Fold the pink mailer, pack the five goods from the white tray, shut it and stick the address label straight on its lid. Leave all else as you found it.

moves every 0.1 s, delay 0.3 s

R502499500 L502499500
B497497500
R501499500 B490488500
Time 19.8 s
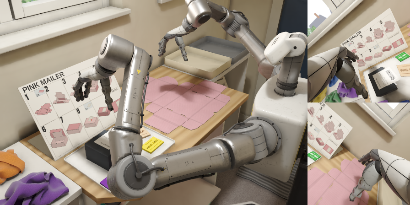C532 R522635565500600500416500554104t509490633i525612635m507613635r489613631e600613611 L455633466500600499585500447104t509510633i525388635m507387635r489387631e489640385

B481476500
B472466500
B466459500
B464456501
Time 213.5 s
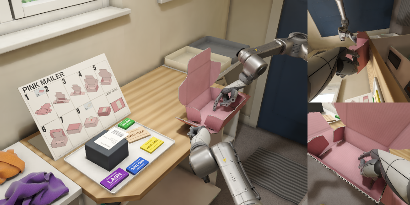C532 R589695548502593464413519545000t527586602i531618631m505543570r489541563e679639609 L535680483447547571430523432000t527415602i531383632m505457569r489460563e572653349

L518472527484504497500
L519475530484503494500i500497499
Ri496490504 L519481530487501492500
L519488527490500491500
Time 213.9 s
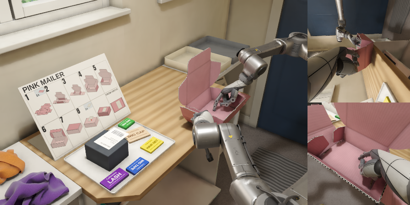C532 R589695548502593464413519545000t527586602i531618631m505543570r489541563e679638609 L539671491451560563428513432000t527415602i531383632m505457569r489460563e564642358

L518494524493498490500i499498499
L515498519495497491500
Ri496491503 L511500514497498493500
R503508498 L506500507
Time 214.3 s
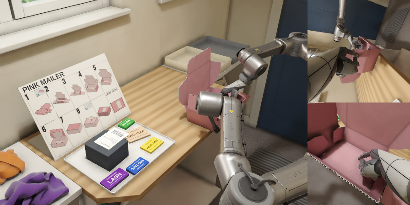C532 R589695548502593464413519545000t527586602i531618632m505543570r489541563e679638609 L547667502460575552430511430000t527415602i531381631m505457569r489460563e554643374

Ri496492502
L501500500500500500500
L501500500
Ri496491503 Li501499499
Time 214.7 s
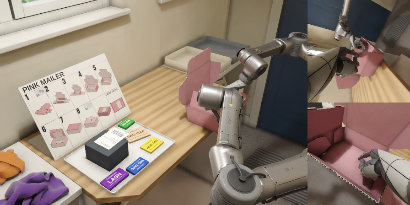C532 R590695548502593464413519545000t527586602i531619631m505543570r489541563e679638609 L550667505464579549432514428000t527415602i530381631m505457569r489460563e552644378

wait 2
L505499508496498496500i501500500
L509498514492496492500e490495526
L509500516490496492500
L508502513490497493500
L508504511491498493500
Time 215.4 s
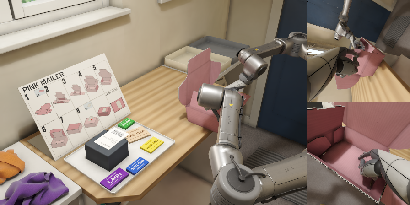C532 R590695547502593464413519545000t527586602i531619631m505543570r489541563e679638609 L551667507466583545434514426000t527415602i531383631m505457569r489460563e550643384

L508506511491498493500i499497500
L507507510490498494500
L506507509491499495500i500495499
L505507507492499495500i500495498
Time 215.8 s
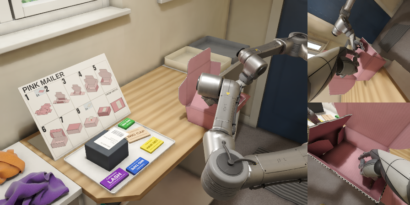C532 R590695548502593464413519545000t527586602i531619631m505543570r489541563e679638609 L555669512475591532438510422000t527415602i531384632m505457569r489460563e546642394

Ri496490503 L503507506493499496500i501495498
L502505504495499497500i501495498
L502503502497500498500
L502502501i500499499
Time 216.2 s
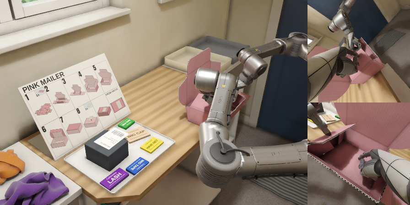C532 R590695548502593464413519545000t527586602i531619631m505543570r489541563e679638609 L557672515482596519440505420000t527415602i530381631m505457569r489460563e544641402

hold
L500500500i501501500
Li501502501
hold
